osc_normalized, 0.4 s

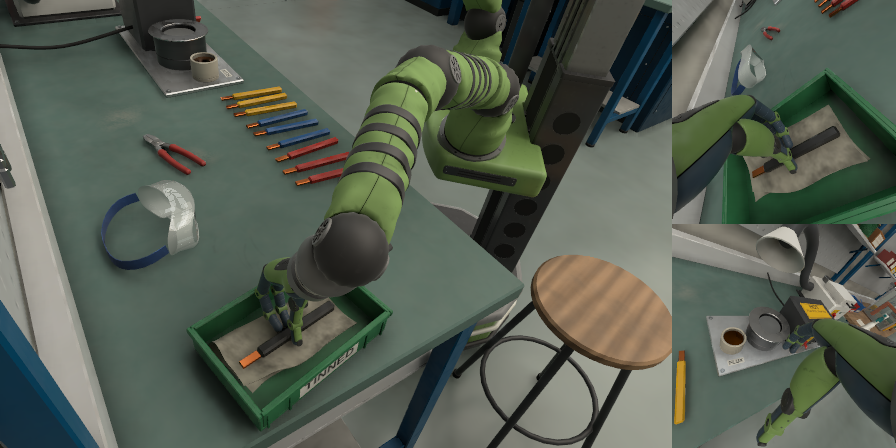R 681 34 216, 0 0 -100, 100 0 0, 118, tips 15 -28 141, 23 110 144, 6 110 144. L 347 897 27, -3 13 -99, -82 56 10, 19, tips 15 -25 147, 23 -59 143, 6 -60 143. Camera 251 1271 599, 9 -73 -68, -97 -20 9

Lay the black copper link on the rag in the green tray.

[0.000, 0.000, 0.000, 0.000, 0.000, 0.000, -1.00, 0.000, 0.000, 0.000, 0.000, 0.000, 0.000, 0.000, 0.000, 0.000, 0.003, 0.003, 0.088, 0.000, 0.000, 0.000, 0.56, 0.000, 0.018, 0.000, 0.000, -0.008, 0.002, 0.000, 0.000, 0.000]
